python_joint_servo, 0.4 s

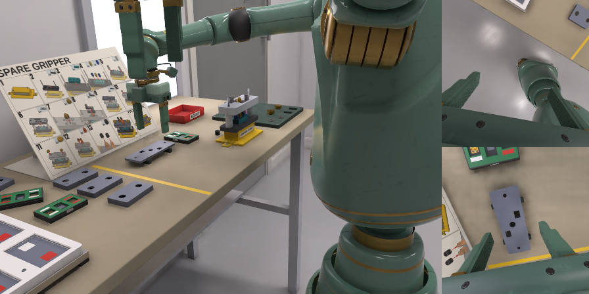R joints 93 22 -92 72 -126 102 -56, 581 -130 72, -2 0 -100, -96 26 1, 74. L joints 16 131 11 125 162 -95 62, 338 335 323, 0 0 -100, 0 -100 0, 110. Torso joints 285. Base. Camera 118 826 400, 26 -90 -35, -96 -26 -4
right.servo_j([1.616, 0.382, -1.602, 1.252, -2.194, 1.774, -0.980])
right.gripper.move(0.074)
left.servo_j([0.277, 2.290, 0.189, 2.190, 2.831, -1.667, 1.082])
left.gripper.move(0.110)
torso.move(0.285)
base.move(0.000, 0.000, 0.000)

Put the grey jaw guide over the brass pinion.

right.servo_j([1.562, 0.342, -1.605, 1.180, -2.207, 1.708, -0.976])
